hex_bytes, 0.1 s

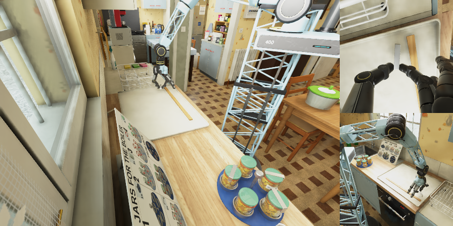R -64 530 1143, 0 100 0, 100 0 7, 10, tips 0 -18 176, 30 106 170, 0 16 178, -30 107 171. Camera 589, 1 57 82, 100 -2 0

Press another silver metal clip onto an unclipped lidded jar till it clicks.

7D0800829800800800FFF800800800800800800800800800800800800
